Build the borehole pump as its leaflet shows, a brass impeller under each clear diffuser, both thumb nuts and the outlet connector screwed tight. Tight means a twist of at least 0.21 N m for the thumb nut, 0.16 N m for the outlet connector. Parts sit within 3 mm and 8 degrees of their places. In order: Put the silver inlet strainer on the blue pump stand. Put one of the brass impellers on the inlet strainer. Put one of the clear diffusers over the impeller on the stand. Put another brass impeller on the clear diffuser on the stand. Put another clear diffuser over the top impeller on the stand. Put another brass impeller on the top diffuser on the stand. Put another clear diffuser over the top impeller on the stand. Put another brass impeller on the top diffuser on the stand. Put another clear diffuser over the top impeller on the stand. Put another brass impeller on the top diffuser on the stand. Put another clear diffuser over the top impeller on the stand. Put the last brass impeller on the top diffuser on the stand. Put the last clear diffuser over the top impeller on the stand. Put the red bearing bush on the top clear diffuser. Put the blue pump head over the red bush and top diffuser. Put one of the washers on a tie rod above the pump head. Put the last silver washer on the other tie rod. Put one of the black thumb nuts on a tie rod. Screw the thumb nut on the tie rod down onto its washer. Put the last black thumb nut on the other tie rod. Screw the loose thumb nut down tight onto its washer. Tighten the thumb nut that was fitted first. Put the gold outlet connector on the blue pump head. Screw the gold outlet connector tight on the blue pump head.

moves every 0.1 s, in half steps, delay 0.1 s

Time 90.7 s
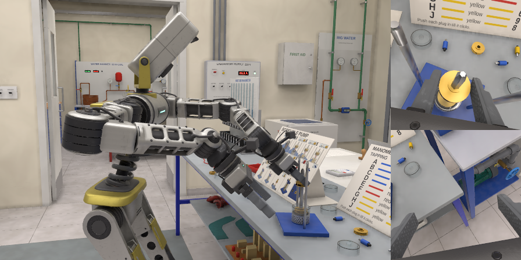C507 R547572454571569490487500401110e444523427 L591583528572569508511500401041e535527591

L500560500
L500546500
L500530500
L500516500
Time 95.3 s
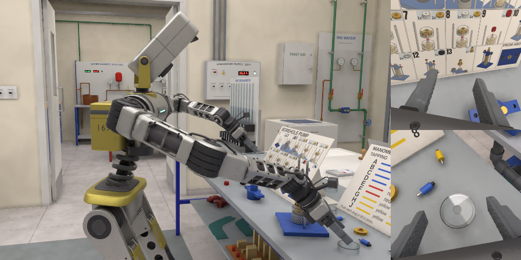C507 R609605484571570487482500402082e509545463 L570572632571570491487500401050e477523685

R518534497
R509534498
R502526499
R500516500
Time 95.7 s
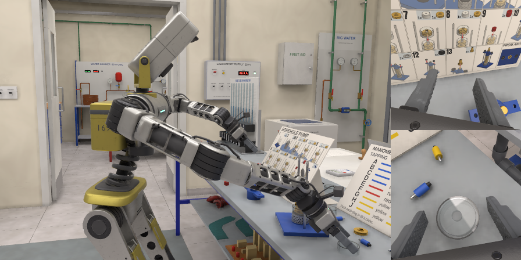C507 R612612483571570487482500402082e510548468 L570572632571570491487500401050e477523685

R500508500
hold
R500500500
R500500500500500500467
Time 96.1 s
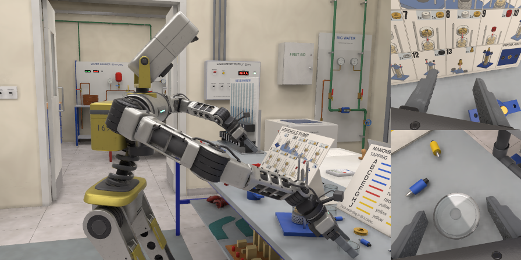C507 R612614483571570487482500402082e510549468 L570572632571570491487500401050e477523685

hold
hold
R500500500
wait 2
R500486500500500500490
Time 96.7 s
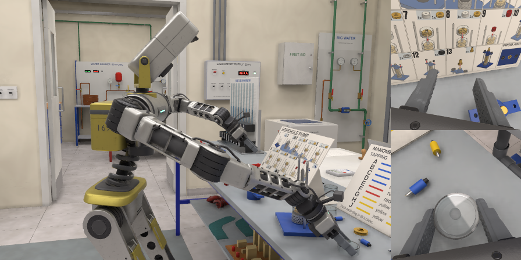C507 R612614483571570487482500402055e510549468 L570572632571570491487500401050e477523685

R498470499500498500500
R491452502500494500500
R479440502500490500500
R459428505499480502500
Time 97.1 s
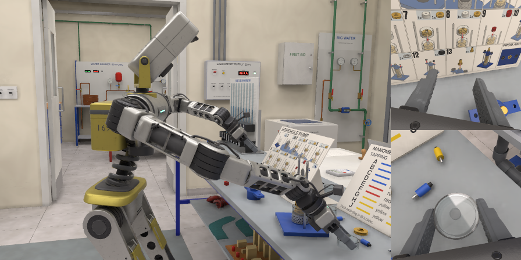C507 R611606484571569489485500401055e508544461 L570572632571570491487500401050e477523685

R439424510499472502500
R431422518502472494500
R432422528502478484500
R435422538501486475500
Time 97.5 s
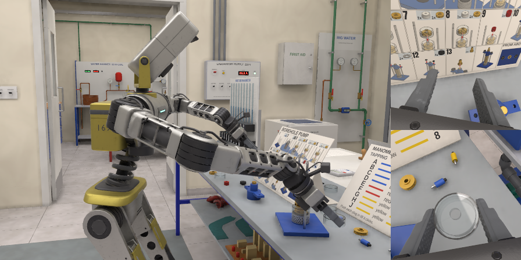C507 R598589487574567502503500400055e497536446 L570572632571570491487500401050e477523685

R439424547501494473500
R441430554502506480500
R446434559500518485500
R452438565500526494500
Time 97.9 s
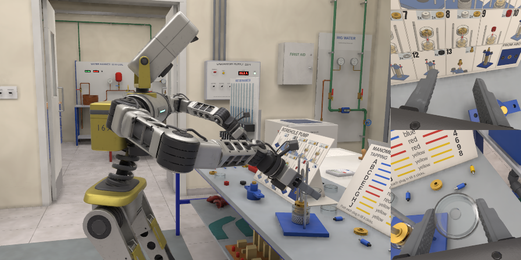C507 R584573497584554503503500400055e492536442 L570572632571570491487500401050e477523685

R459442570501530502500
R478446579501522511500
R496448586501510519500
R515454585502498523500
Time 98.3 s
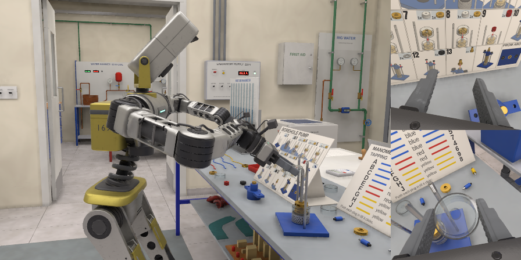C507 R578561513581557489486500401055e506533455 L570572632571570491487500401050e477523685

R524462577504490522500
R522474556503488518500
R513484535501492511500
R506492516501496504500
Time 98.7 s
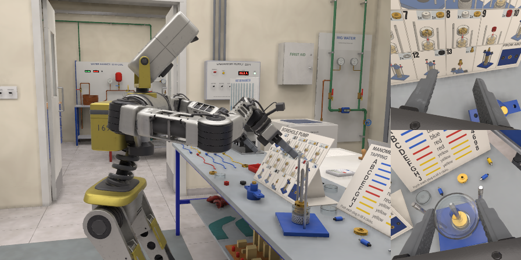C507 R582554527572569494492500400055e514528466 L570572633571570491487500401050e477523685

R503496505
hold
hold
R513504498
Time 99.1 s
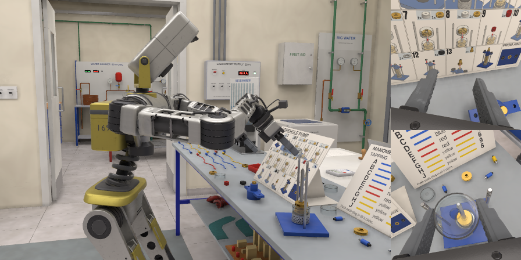C507 R582553528572570495493500400055e514528466 L570572632571570491487500401050e477523685

R528508497
R540516497
R542526497
R528546497
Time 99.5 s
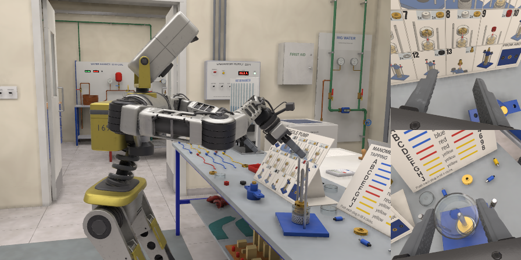C507 R590557528571570495493500400055e516529469 L570572632571570491487500401050e477523685

R511564499
R500562500
R498548499
R500538500
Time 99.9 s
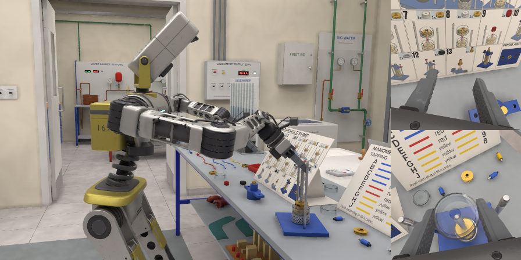C507 R591569528572570495493500400055e515535469 L570572632571570491487500401050e477523685

R501536498
R500548500
R500564500
R499572502
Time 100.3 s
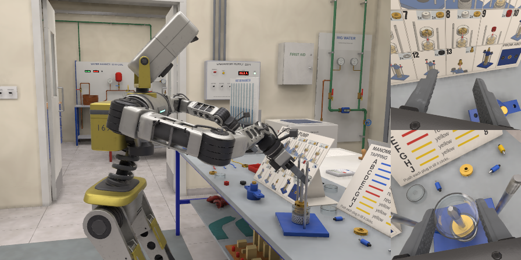C507 R591580528572570495493500400055e514540469 L570572632571570491487500401050e477523685

R500572500
R498566499
R498552501
R500534500
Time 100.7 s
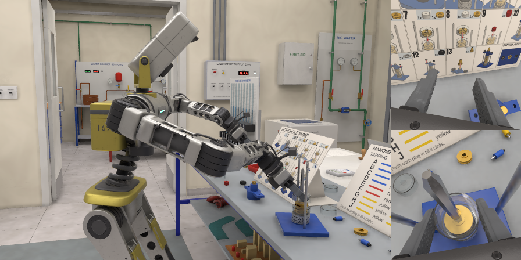C507 R591594528572570495493500400055e512547471 L570572632571570491487500401050e477523685

R500518500
R500508500
hold
hold
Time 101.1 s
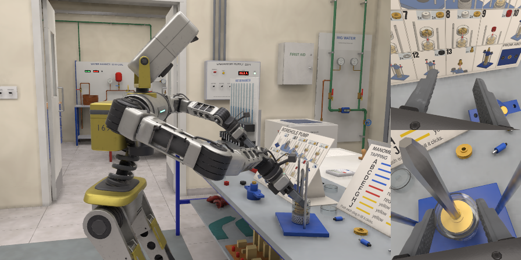C507 R591596528572569495493500400055e512548471 L570572632571570491487500401050e477523685

R500500500500500500514 L493506510500502500516
R498500499500500500510 L483512524
R487498501 L468522547500504500500
R475496501 L455532564500508500500e408534503
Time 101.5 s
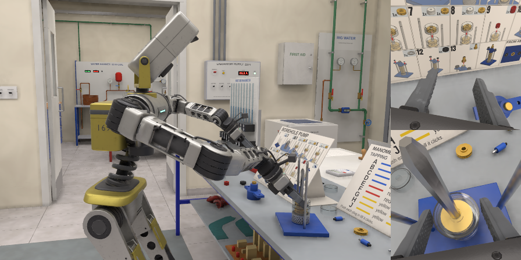C507 R590596528572570495493500400065e512548471 L566575638571570490485500401050e469525686

R453492503e491496479 L445538576500510500500e395532497
R434488504 L442540581500510500500
R432484491 L440542585500510500500
R439484474 L441542583500512500500e421494484
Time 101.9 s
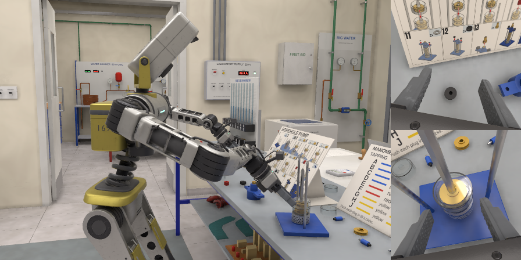C507 R578594528572569495493500400065e509548465 L553583655570570484478500402066e447529684

R452480449500502500500 L443540584502512501500e434494483
R463476425 L441540585502510501500e445508480
R467474412500502500500 L441540585502510501500e452526478
R466474407 L441540583500512500500e459544476
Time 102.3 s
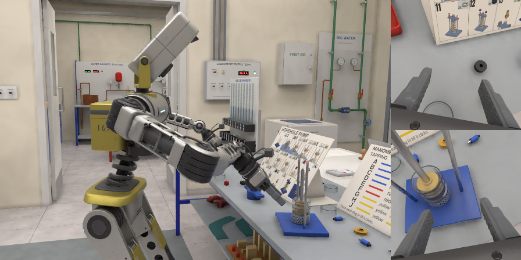C507 R568589513572569494492500400065e499544451 L540592674569570479471500404066e434531680

R466474407500502500500 L442542581500512500500e469548477
R466474407 L442542581500510500500e481546480
R467474405499504502500 L445540578500510500500e492540485
R467474405 L451534569502510501500e502530492
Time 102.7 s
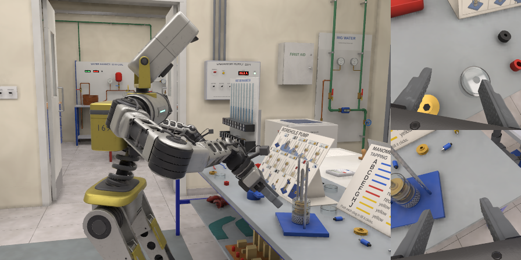C507 R561583492572569493490500400065e482537436 L528601692567569473463500407066e430542675

R466474407500502500500 L462526552502508501500
R466474407500502500500 L476516533
R466474407 L489508516
R466474407500502500500
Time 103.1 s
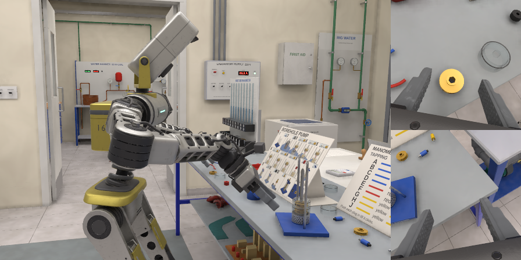C507 R553577472571570492489500401065e461529428 L522605700566569471460500408066e431545675

R468476414
R472478423500502500500
R480484445
R489490466
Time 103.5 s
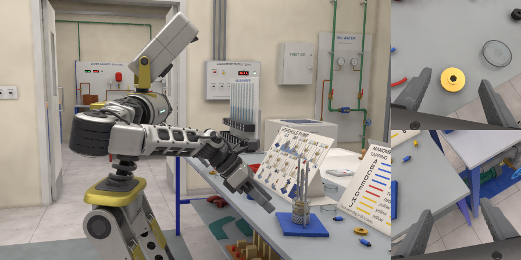C507 R547572456571569492488501401065e445523427 L522605700566570472460500408066e431545675

R496496484
hold
hold
L507506498
L512514495500498500500
